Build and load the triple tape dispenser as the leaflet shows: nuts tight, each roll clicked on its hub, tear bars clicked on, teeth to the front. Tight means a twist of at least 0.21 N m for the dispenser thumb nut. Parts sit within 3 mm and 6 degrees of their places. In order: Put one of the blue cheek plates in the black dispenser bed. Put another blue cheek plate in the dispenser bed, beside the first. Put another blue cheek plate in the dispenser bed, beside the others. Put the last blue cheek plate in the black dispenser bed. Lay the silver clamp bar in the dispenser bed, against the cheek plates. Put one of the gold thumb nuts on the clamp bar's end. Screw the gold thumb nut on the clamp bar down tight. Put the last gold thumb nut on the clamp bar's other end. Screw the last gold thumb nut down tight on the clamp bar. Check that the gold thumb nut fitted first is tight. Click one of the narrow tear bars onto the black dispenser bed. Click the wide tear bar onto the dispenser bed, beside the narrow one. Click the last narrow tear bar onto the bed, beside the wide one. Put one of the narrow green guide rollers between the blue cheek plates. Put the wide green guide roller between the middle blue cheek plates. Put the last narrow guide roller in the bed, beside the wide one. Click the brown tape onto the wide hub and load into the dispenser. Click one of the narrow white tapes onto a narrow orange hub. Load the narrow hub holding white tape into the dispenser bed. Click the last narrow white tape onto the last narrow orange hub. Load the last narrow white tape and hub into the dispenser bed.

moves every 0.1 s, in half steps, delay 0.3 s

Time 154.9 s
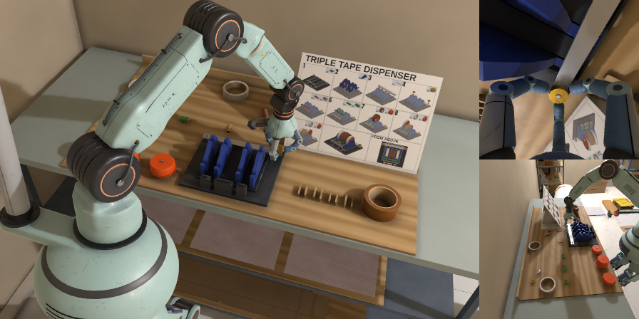C543 R538747524500600500531500595035t500475633i521514632m478512633e489623485

R498504499500396500500
R498504499500434500500t500501500
Ri502499502
Ri502498502
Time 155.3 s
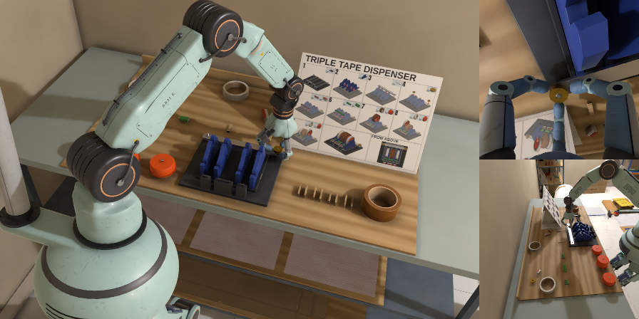C543 R537747523500600500451500587035t500474633i522514633m478512633e489623485

Ri498497501m504498500
Ri496497500
R500504500501506498500t500500499i496497500m504498500
R502504501501546498500i496498500m504497500
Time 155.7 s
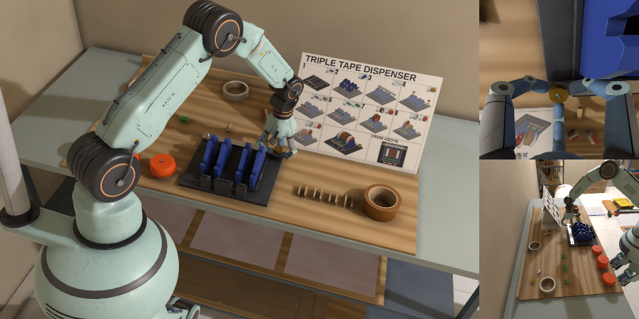C543 R537747523500600500436500577035t500475633i522513633m478512633e489623485

R502502501500588500500i496498501m504497500
R502502501500606500500i501501501m504497500
R502502501500610500500t500502499i498500499m503498498
R503504499500612500500t500506498i494499497m506496495
